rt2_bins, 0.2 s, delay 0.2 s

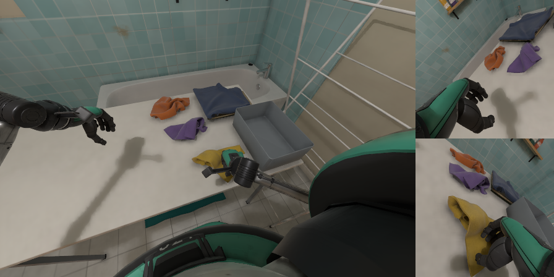R 325 -202 19, 3 -1 -100, 96 -27 3, 35, tips 14 20 125, 21 71 126, 4 69 127, -12 68 122, -28 70 110. L 495 176 190, -1 0 -100, -93 36 0, 40, tips 15 -19 124, 21 -74 125, 4 -74 125, -13 -75 121, -28 -77 109. Base. Head -20 49. Camera 98 -27 563, 57 -23 -79, -34 -94 2

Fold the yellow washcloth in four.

0 128 128 129 128 128 128 177 128 132 127 128 125 127 129 127 128 128 128 128 128 128 128 128 128 128 128 128 128 149 128 128 128 128 128 128 128 128 128 128 128 128 128 128 128 128 128 128 128 128
